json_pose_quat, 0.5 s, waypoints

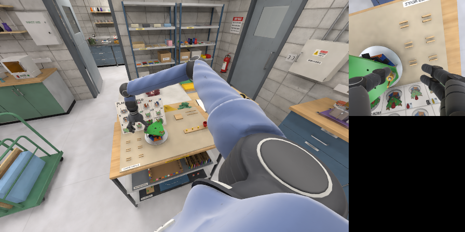R 793 -275 1009, 0 0 -100, 66 75 0, 74, tips 0 -51 175, 15 46 176, -15 45 177. Base. Camera 121 -64 1711, 57 -50 -65, -66 -75 0
{"arm": {"position": [0.793, -0.275, 1.009], "rotation": [0.000, 0.351, 0.936, -0.002], "gripper": 0.074, "thumb": [0.000, -0.051, 0.175], "index": [0.015, 0.046, 0.176], "middle": [-0.015, 0.045, 0.177]}, "base": [0.000, 0.000, 0.000]}

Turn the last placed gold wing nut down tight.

{"arm": {"position": [0.830, -0.277, 1.008], "rotation": [-0.006, 0.351, 0.936, -0.007], "gripper": 0.068, "thumb": [0.000, -0.046, 0.175], "middle": [-0.015, 0.045, 0.176]}}
